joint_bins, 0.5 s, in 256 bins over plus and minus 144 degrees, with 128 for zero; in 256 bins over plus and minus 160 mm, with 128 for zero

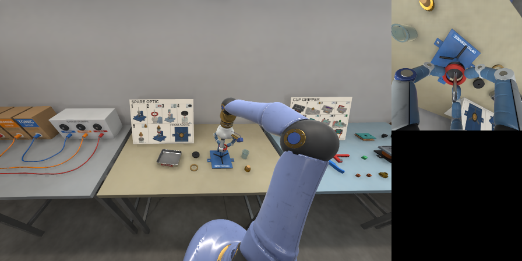R joints 39 30 53 92 -25 71 -78, 531 -12 970, 0 0 -100, -12 99 0, 38, tips 0 -32 134, 22 12 133, -22 12 133. Torso joints 456. Base. Camera 26 149 1492, 78 -2 -63, -3 -100 0

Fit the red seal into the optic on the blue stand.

127 129 127 129 127 126 129 34 128 128 128 128 128 128 128 128 128 128 128 128 128
